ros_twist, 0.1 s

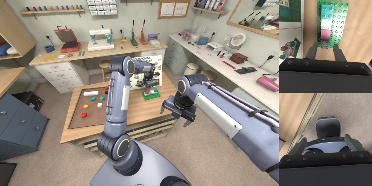R 307 28 262, 0 0 -100, 0 -100 0, 110. L 560 319 80, 0 0 -100, -61 -79 0, 46. Base. Camera 38 45 691, 54 37 -75, 57 -82 0

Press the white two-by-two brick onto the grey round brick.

right_twist: {linear: {x: 0.000, y: 0.000, z: 0.000}, angular: {x: 0.00, y: 0.00, z: 0.00}}
right_gripper: {position: 0.110}
left_twist: {linear: {x: -0.182, y: 0.138, z: 0.017}, angular: {x: 0.00, y: -0.01, z: -0.12}}
left_gripper: {position: 0.046}
cmd_vel: {linear: {x: 0.000, y: 0.000}, angular: {z: 0.00}}
